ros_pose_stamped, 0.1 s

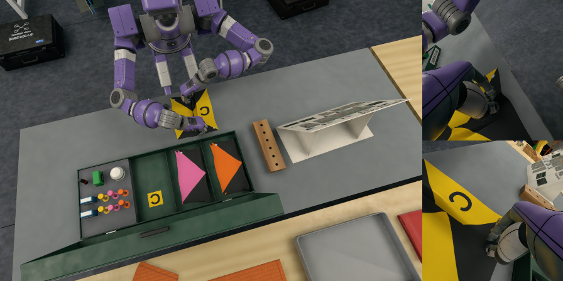R 569 -1 18, 0 0 -100, -1 100 0, 1, tips 15 43 121, 21 57 124, 4 61 123, -13 57 122. L 381 9 17, 0 0 -100, 0 100 0, 0, tips 17 -46 122, 21 -62 124, 3 -53 127, -13 -54 121. Base. Camera 1043 -44 1022, -37 9 -93, 28 96 -2
right_pose: {position: {x: 0.5689, y: -0.0011, z: 0.0179}, orientation: {x: 0.004, y: -1.000, z: -0.002, w: 0.000}}
right_gripper: {position: 0.0005}
right_thumb: {thumb_x: 0.0155, thumb_y: 0.0434, thumb_z: 0.1215}
right_index: {index_x: 0.0209, index_y: 0.0568, index_z: 0.1245}
right_middle: {middle_x: 0.0040, middle_y: 0.0611, middle_z: 0.1231}
right_ring: {ring_x: -0.0128, ring_y: 0.0575, ring_z: 0.1216}
left_pose: {position: {x: 0.3806, y: 0.0092, z: 0.0172}, orientation: {x: -0.002, y: 1.000, z: -0.001, w: 0.001}}
left_gripper: {position: 0.0000}
left_thumb: {thumb_x: 0.0165, thumb_y: -0.0465, thumb_z: 0.1224}
left_index: {index_x: 0.0211, index_y: -0.0618, index_z: 0.1237}
left_middle: {middle_x: 0.0031, middle_y: -0.0528, middle_z: 0.1265}
left_ring: {ring_x: -0.0128, ring_y: -0.0542, ring_z: 0.1213}
base: {forward: 0.0000, left: 0.0000, turn_left: 0.000}

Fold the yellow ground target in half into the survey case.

right_pose: {position: {x: 0.5691, y: -0.0010, z: 0.0177}, orientation: {x: 0.003, y: -1.000, z: -0.003, w: 0.001}}
right_gripper: {position: 0.0000}
right_thumb: {thumb_x: 0.0168, thumb_y: 0.0564, thumb_z: 0.1166}
right_index: {index_x: 0.0204, index_y: 0.0457, index_z: 0.1204}
right_middle: {middle_x: 0.0041, middle_y: 0.0607, middle_z: 0.1231}
right_ring: {ring_x: -0.0128, ring_y: 0.0570, ring_z: 0.1217}
left_pose: {position: {x: 0.3807, y: 0.0093, z: 0.0169}, orientation: {x: -0.003, y: 1.000, z: -0.001, w: 0.001}}
left_thumb: {thumb_x: 0.0175, thumb_y: -0.0613, thumb_z: 0.1154}
left_index: {index_x: 0.0209, index_y: -0.0578, index_z: 0.1227}
left_middle: {middle_x: 0.0044, middle_y: -0.0435, middle_z: 0.1223}
left_ring: {ring_x: -0.0127, ring_y: -0.0546, ring_z: 0.1213}
base: {forward: 0.0002, left: -0.0001, turn_left: 0.000}
